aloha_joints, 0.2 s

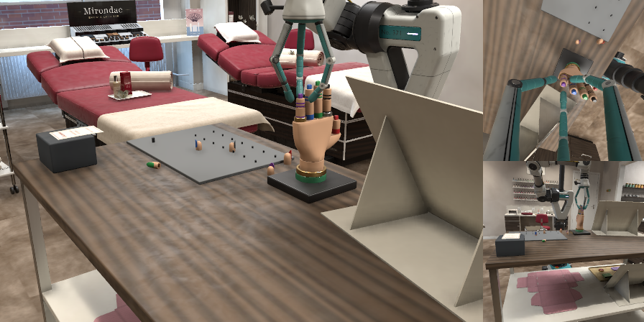R joints 131 20 -107 95 -59 84 80, 463 36 1067, 2 0 -100, -98 20 -2, 33, tips 0 -23 200, 20 11 199, -20 11 200. Torso joints 279. Base. Camera 1196 757 1285, -59 -74 -33, -78 63 -2
[2.286, 0.356, -1.861, 1.657, -1.022, 1.474, 1.389, 0.19, 0.000, -0.023, 0.200, 0.020, 0.011, 0.199, -0.020, 0.011, 0.200, 0.279, 0.000, 0.000, 0.000]

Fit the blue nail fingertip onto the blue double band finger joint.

[2.307, 0.354, -1.844, 1.632, -1.000, 1.508, 1.376, 0.19, 0.000, -0.023, 0.200, 0.020, 0.011, 0.199, -0.020, 0.012, 0.200, 0.279, 0.000, 0.000, 0.000]
